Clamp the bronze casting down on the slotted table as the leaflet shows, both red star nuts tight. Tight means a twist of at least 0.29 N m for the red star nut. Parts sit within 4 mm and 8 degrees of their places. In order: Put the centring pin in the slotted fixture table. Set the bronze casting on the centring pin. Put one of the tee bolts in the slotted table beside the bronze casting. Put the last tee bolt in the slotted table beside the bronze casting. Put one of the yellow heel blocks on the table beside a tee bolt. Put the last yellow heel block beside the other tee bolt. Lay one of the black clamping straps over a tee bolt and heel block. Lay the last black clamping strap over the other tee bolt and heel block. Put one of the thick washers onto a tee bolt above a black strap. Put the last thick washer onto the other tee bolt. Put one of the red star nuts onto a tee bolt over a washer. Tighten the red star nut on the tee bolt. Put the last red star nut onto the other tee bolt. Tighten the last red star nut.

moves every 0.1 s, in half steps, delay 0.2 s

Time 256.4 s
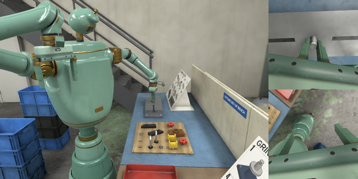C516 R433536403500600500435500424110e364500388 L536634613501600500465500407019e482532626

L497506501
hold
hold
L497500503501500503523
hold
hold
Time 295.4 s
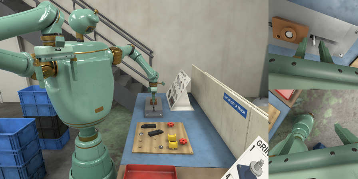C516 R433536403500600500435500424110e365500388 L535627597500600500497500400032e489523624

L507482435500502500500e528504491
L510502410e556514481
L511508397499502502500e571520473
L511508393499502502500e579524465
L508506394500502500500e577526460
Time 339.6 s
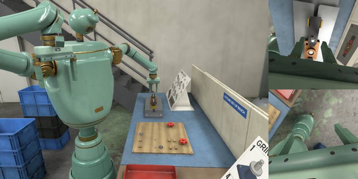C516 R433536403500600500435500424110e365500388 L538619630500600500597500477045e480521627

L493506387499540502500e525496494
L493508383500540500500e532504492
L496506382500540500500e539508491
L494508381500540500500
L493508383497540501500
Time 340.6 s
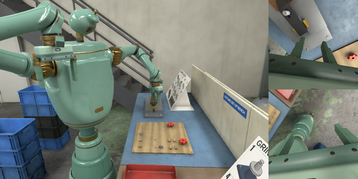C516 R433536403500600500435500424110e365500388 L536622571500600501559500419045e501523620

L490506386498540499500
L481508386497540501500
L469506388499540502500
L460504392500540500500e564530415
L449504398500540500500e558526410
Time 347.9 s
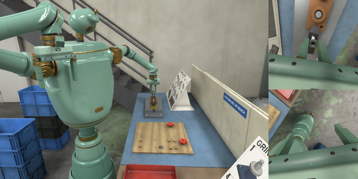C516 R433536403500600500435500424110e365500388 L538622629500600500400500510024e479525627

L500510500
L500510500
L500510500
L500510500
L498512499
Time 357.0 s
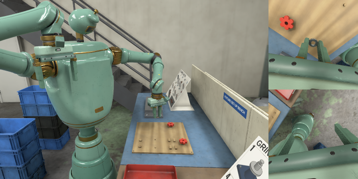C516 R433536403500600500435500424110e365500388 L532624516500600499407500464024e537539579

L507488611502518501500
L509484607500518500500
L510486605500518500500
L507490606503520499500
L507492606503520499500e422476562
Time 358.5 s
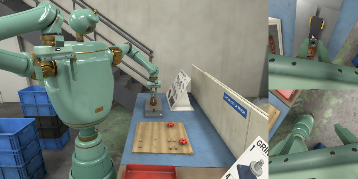C516 R433536403500600500435500424110e365500388 L535619596500600500400500510024e485521625

hold
hold
hold
hold
hold
hold
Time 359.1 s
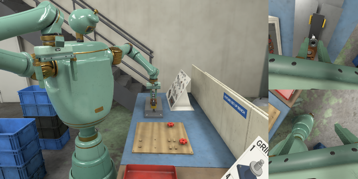C516 R433536403500600500435500424110e365500388 L535621597500600500400500510024e486521625

L498498499
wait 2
L500500500
L500502500
L500506500
L500510500
L500510500
L498510499
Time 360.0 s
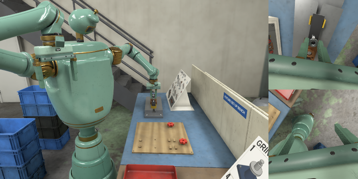C516 R433536403500600500435500424110e365500388 L535622596500600500400500510024e486521625

L498510499
L500512500
L500512500
L499510502
L498508499
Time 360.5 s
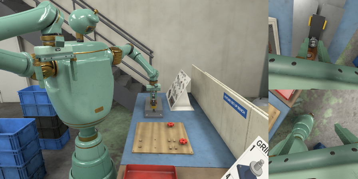C516 R433536403500600500435500424110e365500388 L535625596500600500400500510024e488522625

L498510499e500508500
L500510500
L499506502500502500500
hold
hold
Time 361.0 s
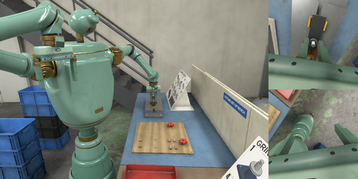C516 R433536403500600500435500424110e365501388 L535628596500600500400500510024e489524624

L500498500500500500523
hold
hold
hold
hold
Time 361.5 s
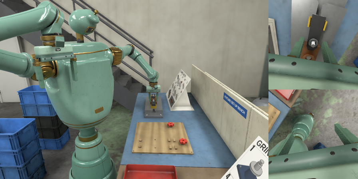C516 R433536403500600500435500424110e365501388 L535628596500600500401500511047e489524624

L500490500
L500476500500498500500
L501466494500496500500
L504462482500492500500
L510476458500488500500
L516496430500486500500e541512488
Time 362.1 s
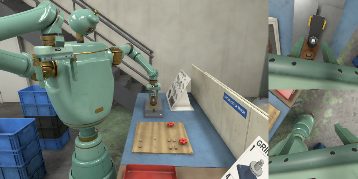C516 R433536403500600500435500424110e365501388 L535623596500600500400500509047e487522625

L522510407500484500500e565524477
L526516398500480500500
L526514393500480500500
L527512391500480500500
L527510391500480500500
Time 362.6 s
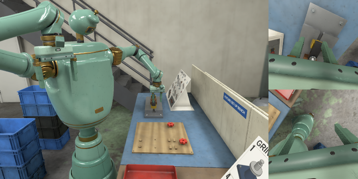C516 R433536403500600500435500424110e365501388 L540623574500600500400500493047e500525620

L526510393498480499500
L525510395498480499500
L523510399500480500500e567522425
L524510397500480500500e564518417
L526512393498480499500e560518411
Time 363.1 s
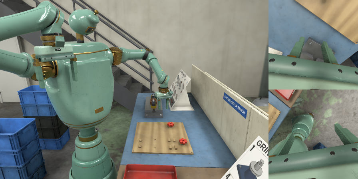C516 R433536403500600500435500424110e365501388 L548626546500600500403500475047e521532605

L525518400498482499500
L525520410501486498500
L516526435
L506532468498498499500
L501526492
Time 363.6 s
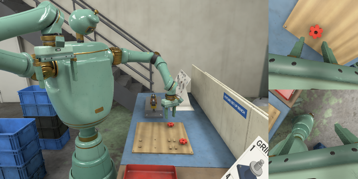C516 R433536403500600500435500424110e365500388 L555631520500600501408500460047e536538581

hold
hold
hold
hold
hold
hold
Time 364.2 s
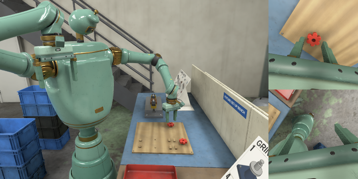C516 R433536403500600500435500424110e365500388 L555635518500600500408500460047e538541576

hold
L497510501500498500514
L497520503
L497528501
L498528499
L498524499
L499516502
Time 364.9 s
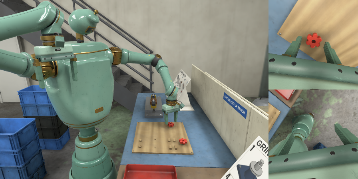C516 R433536403500600500435500424110e365500388 L555639518500600500409500459061e538542575

hold
hold
hold
L500500500500500500460
L500500500500500500460
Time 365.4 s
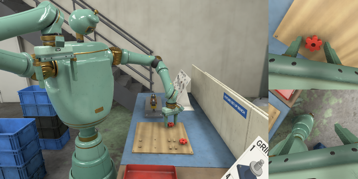C516 R433536403500600500435500424110e365500388 L555643518500600500409500459061e538544574

L498500499500500500460
L498498499500500500490
L500490500500498500490
L500476500500494500490
L500458504500480500500
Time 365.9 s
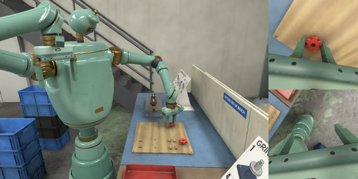C516 R433536403500600500435500424110e365500388 L555643518500600500409500459040e538544574

L500442511500456500500
L497444527500438500500
L492464551502432501500
L489482569502430501500
L485488577500428500500
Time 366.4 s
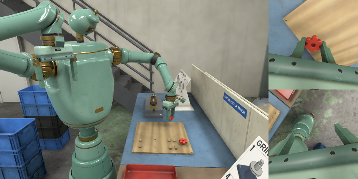C516 R433536403500600500435500424110e365500388 L554631522500600500429500430040e537539580

L486488581500426500500
L488486580500426500500
L489486578500426500500
L489486578500426500500
L488488580499428502500
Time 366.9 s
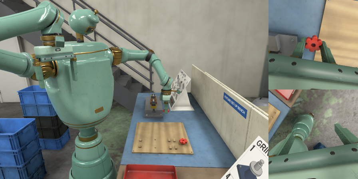C516 R433536403500600500435500424110e365500388 L551627543500600500488500401040e527535597

L487488582499428502500
L486488581502426501500
L486486579502426501500e444484547
L488486580500428500500e442486542
L490486581500428500500e442486537
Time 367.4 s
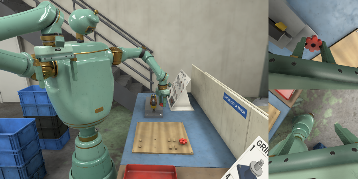C516 R433536403500600500435500424110e365500388 L547624564500600500554500416040e514529612

L490486581500426500500e444484532
L488486580500426500500e446484528
L488486580502428501500e447484525
L488490580502428501500e452484520
L490490581500428500500e456486515
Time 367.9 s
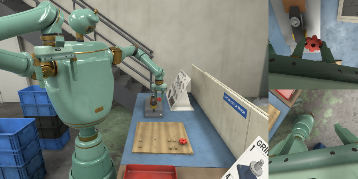C516 R433536403500600500435500424110e365500388 L544620585500600500595500469040e498525621

L493486580500428500500e459484514
L491486579500426500500e463484510
L489488578502426501500e468484508
L489488578502428501500e469488506
L489486578501428498500e472486505
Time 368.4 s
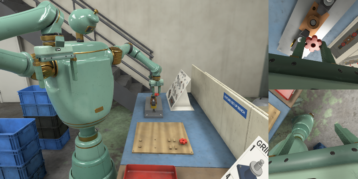C516 R433536403500600500435500424110e365500388 L541618607500600499593501536040e486521625

L487492578501436498500e476490505
L490496577500448500500e485496504
L493508560500466500500e495504502
L495522535e502512501
L499522513e504512500
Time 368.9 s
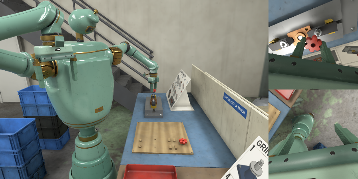C516 R433536403500600500435500424110e365500388 L538616627500600499559501581040e480518626

L498510504
hold
hold
hold
L501502498
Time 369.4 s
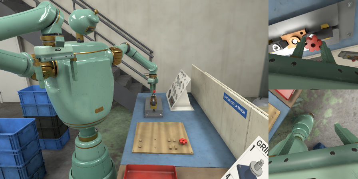C516 R433536403500600500435500424110e365500388 L537619630500600500557500582040e480520626

L503506499
L502508501500498500500
L500510500
L500510500500500500500
L500510500
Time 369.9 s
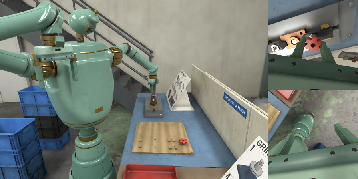C516 R433536403500600500435500424110e365500388 L538621630500600500556500583040e481521626

L499510502
L499508502
L499506502
L500504500
hold
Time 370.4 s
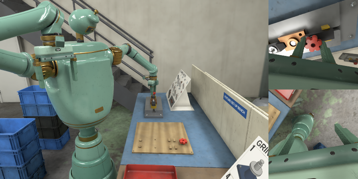C516 R433536403500600500435500424110e365500388 L538623630500600500557500582040e482522626

hold
L500504500500520500500
L498504499500542500500e492512503
L500504500500570500500e487520505
L499504502499594502500e485524504
L499504502499604502500e486524502
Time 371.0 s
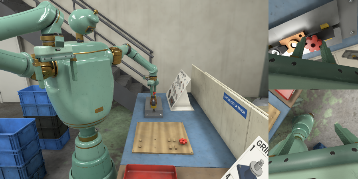C516 R433536403500600500435500424110e365500388 L538623630500600500568500573040e482523626

L499504502500606500500e486524502
L500504500500608500500e486522502
L500504500500608500500e488522501
L498502499500606500500e488522501
L500502500502606501500e487522501
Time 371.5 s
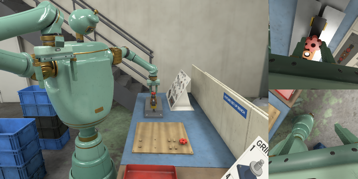C516 R433536402500600500435500424110e365500388 L538623630500600500600500491040e478529627

L500502500502606501500e491522500
L500502500500606500500e489522500
L499502502500606500500e491520500
L498502499500606500500e492520499
L498502499500606500500e492520499
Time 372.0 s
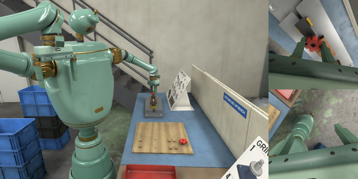C516 R433536403500600500435500424110e365500388 L538623630500600500549500413040e474534627

L498502499500606500500e492522499
L500502500502606501500e495520498
L498502499500606500500e495520498
L498502499500606500500e495518498
L498502499500606500500e495520498
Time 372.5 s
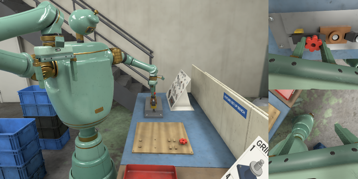C516 R433536403500600500435500424110e365500388 L538624630500600500455500411040e472539627

L498502499500606500500e493520497
L498502499500606500500e493520497
L498502499500604500500e493518497
L498502499500604500500e497518497
L500502500499606502500e495518496
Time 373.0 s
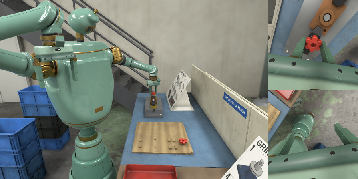C516 R433536403500600500435500424110e365500388 L538624630500600500401500487040e470544626

L500502500499606502500e495518496
L498502499498606499500e495518496
L498502499498606499500e494516495
L498502499498606499500e495516496
L500502500499602502500e497516497
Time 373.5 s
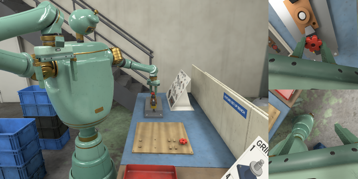C516 R433536403500600500435500424110e365500388 L538624630500600500433500575040e469548625

L500502500499588502500e497514497
L500502500498566499500e497510497
L497502501498538499500e497506497
hold
L500502500
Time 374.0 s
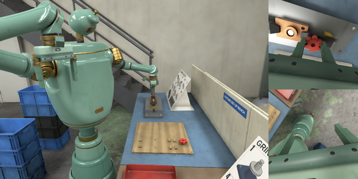C516 R433536403500600500435500424110e365500388 L538624630500600500511500599040e468552624

hold
L500500500500500500500
hold
hold
hold
L500500500500500500500
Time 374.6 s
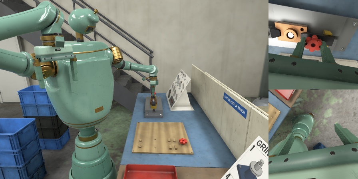C516 R433536403500600500435500424110e365500388 L538624630500600500517500599040e468552624

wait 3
L500500500500500500514
L498502499500498500500
L498502499500492500500
L500502500500472500500
L500500500500450500500
L500498500498424499500e503492503
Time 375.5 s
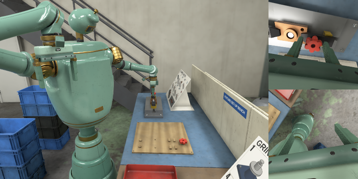C516 R433536403500600500435500424110e365500388 L538624630500600500512500599054e467552624

L500498500498404499500e501492503
L500500500500394500500e503488503
L500500500500392500500e505484504
L498500499500392500500e505486504
L498498499499392502500e503484503
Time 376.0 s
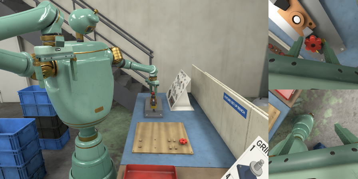C516 R433536403500600500435500424110e365500388 L538624630500600500438500578054e468549625

L500500500499392502500e507484503
L500500500500392500500e507484503
L500500500500392500500e503484503
L500498500500394500500e507482503
L500498500500394500500e507482503
